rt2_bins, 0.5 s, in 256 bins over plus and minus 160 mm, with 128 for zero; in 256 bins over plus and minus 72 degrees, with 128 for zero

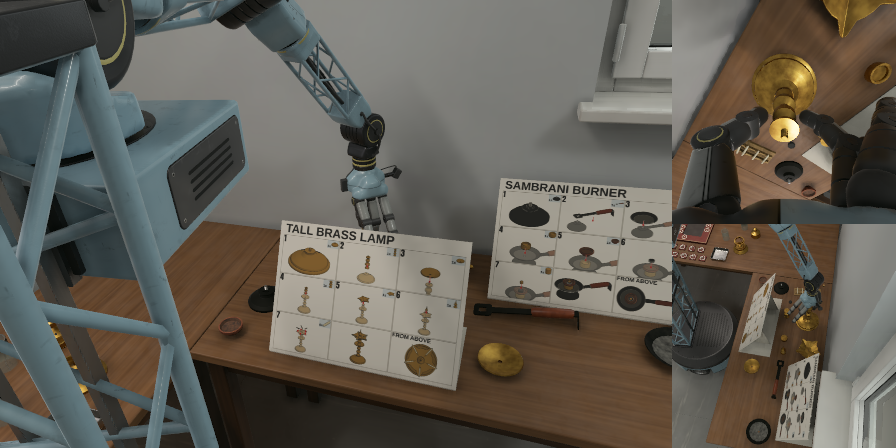R 832 -115 132, 0 0 -100, -85 -52 0, 42, tips 0 -34 176, 30 120 162, 0 32 178, -30 118 162. Camera -279 -336 805, 83 23 -50, 22 -97 -7

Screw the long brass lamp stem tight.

0 128 127 127 128 128 172 184 128 128 128 128 129 126 128 128 128 128 129 128
